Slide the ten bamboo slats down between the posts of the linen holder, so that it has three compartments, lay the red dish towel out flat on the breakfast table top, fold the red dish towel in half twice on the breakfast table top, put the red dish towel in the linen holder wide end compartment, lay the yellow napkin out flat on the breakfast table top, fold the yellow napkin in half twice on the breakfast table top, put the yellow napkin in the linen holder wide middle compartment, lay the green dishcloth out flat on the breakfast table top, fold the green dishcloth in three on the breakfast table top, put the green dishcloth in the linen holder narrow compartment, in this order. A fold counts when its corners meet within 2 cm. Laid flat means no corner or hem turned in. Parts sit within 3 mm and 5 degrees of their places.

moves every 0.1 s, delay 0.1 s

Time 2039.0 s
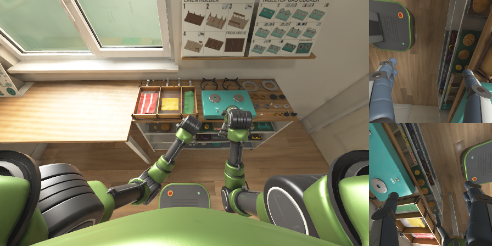C558 R555650345498598521475519405126t500425646i512574647m488574647e553654251 L510674340506600500500500600126t500575645i512426647m488426646e456652261 E500558

done
